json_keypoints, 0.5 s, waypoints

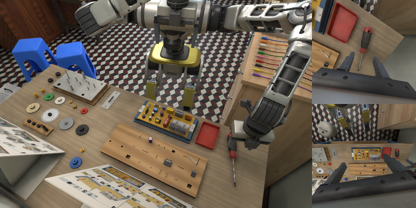R 275 46 318, 0 0 -100, 0 100 0, 110. L 480 323 76, -7 0 -100, -6 100 0, 55. Base. Camera 838 124 673, -61 -17 -77, -24 97 -2
{"right": {"points": [275.4, 46.2, 438.4, 275.4, -18.9, 318.4, 275.5, 111.1, 318.4]}, "left": {"points": [488.5, 323.6, 195.7, 477.3, 360.8, 76.1, 482.1, 285.8, 76.0]}, "base": [0.0, 0.0, 0.000]}

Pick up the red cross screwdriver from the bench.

{"right": {"points": [275.1, 46.3, 438.5, 275.1, -18.7, 318.5, 275.1, 111.3, 318.5]}, "left": {"points": [489.1, 321.9, 185.4, 478.7, 359.0, 65.8, 483.4, 284.0, 65.7]}, "base": [0.1, 0.0, 0.000]}
